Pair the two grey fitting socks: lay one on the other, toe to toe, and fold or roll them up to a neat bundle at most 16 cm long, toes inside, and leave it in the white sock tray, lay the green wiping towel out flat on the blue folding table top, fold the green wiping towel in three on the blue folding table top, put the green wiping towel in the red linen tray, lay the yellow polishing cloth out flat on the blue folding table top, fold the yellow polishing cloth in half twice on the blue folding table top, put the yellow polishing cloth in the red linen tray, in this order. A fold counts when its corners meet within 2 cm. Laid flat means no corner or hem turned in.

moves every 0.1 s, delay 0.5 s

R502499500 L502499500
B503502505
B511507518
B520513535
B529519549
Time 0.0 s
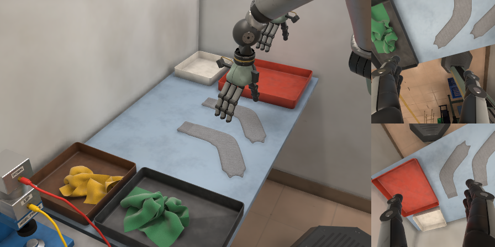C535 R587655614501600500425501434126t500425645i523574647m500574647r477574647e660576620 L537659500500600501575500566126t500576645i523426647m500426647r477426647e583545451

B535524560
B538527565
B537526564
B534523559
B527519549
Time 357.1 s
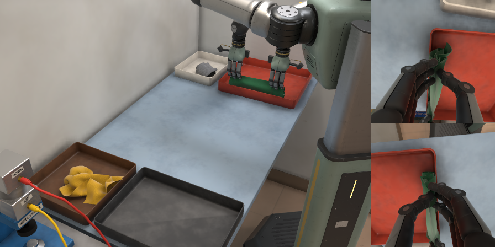C535 R600712628500600501452501412000t500493646i523499644m500510648r477501646e666609641 L555712652499600500549500587003t500516645i523500646m500496648r477500646e513604604

R498499493 L498499494
R498499493 L498499494
R499499494 L498499494
R499499494 L498499494
R499500494 L498500494
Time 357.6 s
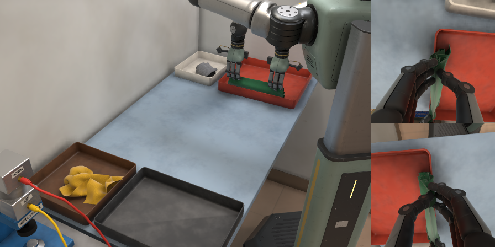C535 R599713625500600501452501412000t500493646i523499644m500510649r477501646e664610640 L554712649499600500549500587003t500516645i523500646m500496648r477500646e511604602

R499500494 L498500494
R499500494 L498500494
R499500494 L498500494
R499500494 L498499494
R499500494 L498499494
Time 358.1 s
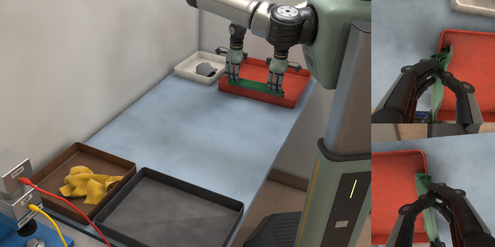C535 R597713622500600501452501412000t500493646i523499644m500510649r477501646e662610639 L552712646499600500549500587003t500516645i523500646m500496648r477500646e509604599

R498500494 L498500494
R498499494 L498500494
R499499494 L498500494
R499500494 L498499495
R499500494 L498499495e496506495
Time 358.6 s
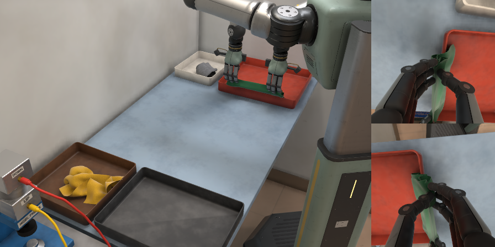C535 R596713620500600501452501412000t500493646i523499644m500510649r477501646e660611639 L551712643499600500549500587003t500516645i523500646m500496648r477500646e507604597

R499500494 L498500494
R499500494 L498500494
R498500494 L498499495
R499500494 L497499494
R500500495 L498499495
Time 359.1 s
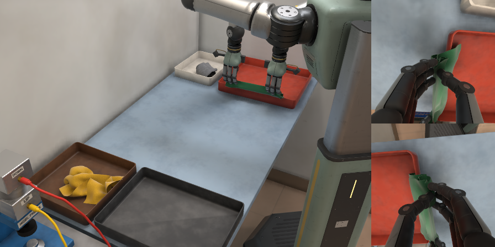C535 R595713617500600501452501412000t500493646i523499644m500510649r477501646e658612638 L549713641499600501549500587003t500516645i523500646m500496648r477500646e505606594

R500500496 L499499497
hold
hold
L501499500
hold
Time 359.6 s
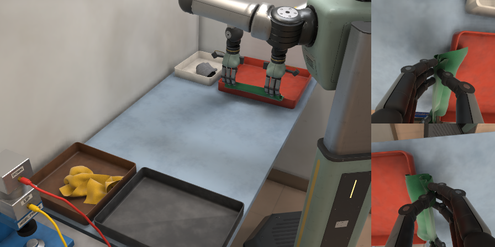C535 R593714614500600501452501412000t500493646i523499644m500510649r477501646e656613637 L547713638499600500548500587003t500516645i523500646m500496648r477500646e504606592

hold
R501495499 L500495498
R499490497 L498490496
R497483495e496488497 L496483494
R495478493e493480495 L495478492
R494474493500501499500e492473493 L494475491500499500500
R494474495 L493474491
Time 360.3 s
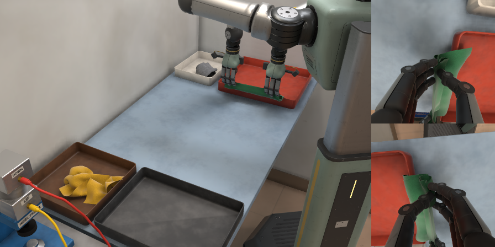C535 R593713614500600501452501412000t500493646i523499644m500510649r477501646e656612637 L547713638499600500549500587003t500516645i523500646m500496648r477500646e503606591

R495474496500499500500 L493474491500499500500
R496474498500498500500e497477494 L494473493500498500500
R496474499500497500500e496470491 L494474493499497500500
R495475498500496500500 L494474493500497501500
R494475498500496500500 L494474493500496501500e498487489
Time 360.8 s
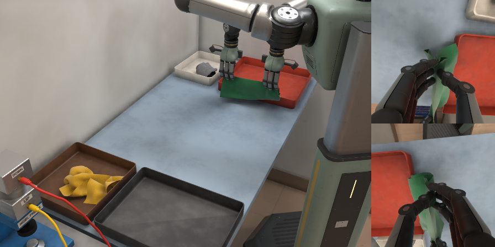C535 R589702611501600501451501413000t500493646i523499644m500510649r477501646e653602634 L544702634499600501548500588003t500516645i523500646m500496648r477500646e499603584

R494474499500497500500 L494474495500496500500e500482490
R495474499500497500500 L494474495500496500500e501483490
R496474499500496500500e499479490 L495475494499496500500
R496474499500496500500e499473487 L494474494499497500500e500489490
R496474500500497500500 L493473495500497500500e501486489
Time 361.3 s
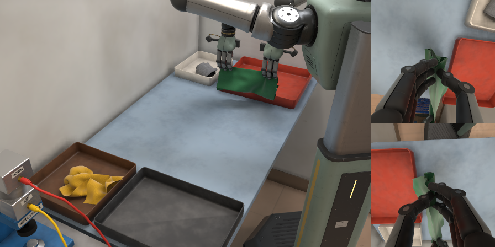C535 R586688611501600501457501410000t500494646i523499644m500510649r477500646e652590631 L540688630499600501543500590003t500516645i523500646m500496648r477500646e497597576

R496474500500497500500e500482490 L493473496500496500500e502485490
R496474501500496500500 L494473497500496500500e503484492
R496478501500497500500 L495477498500497501500e504484494
R498484500500498500500 L497484498500498501500
R500490500 L499490499e503493498
